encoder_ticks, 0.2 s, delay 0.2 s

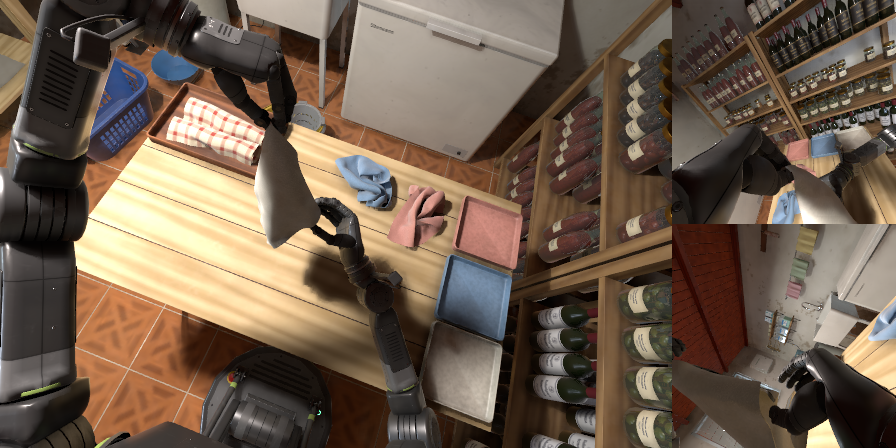R joints 33 21 -38 97 126 -13 20, 516 31 244, -6 92 39, 100 6 0, 34, tips 15 22 124, 21 71 126, 4 71 125, -13 71 122, -27 73 109. L joints 108 26 -53 56 117 -90 -19, 508 97 500, -7 -38 -92, -36 87 -33, 0, tips 14 -40 125, 17 -52 126, 4 -48 126, -13 -47 122, -27 -49 109. Torso joints 330. Base. Camera 251 -48 858, 39 5 -92, 34 -93 9
2418,2287,1615,3154,3477,1900,2272,34,15,22,124,21,71,126,4,71,125,-13,71,122,-27,73,109,3282,2348,1442,2683,3380,1024,1831,0,14,-40,125,17,-52,126,4,-48,126,-13,-47,122,-27,-49,109,330,0,0,2048

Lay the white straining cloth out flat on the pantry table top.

2436,2276,1593,3147,3467,1921,2282,34,15,23,125,21,71,126,4,71,125,-13,72,122,-27,73,109,3282,2348,1442,2682,3380,1023,1830,0,18,-64,114,19,-37,120,5,-41,122,-13,-47,122,-27,-49,109,330,0,0,2048
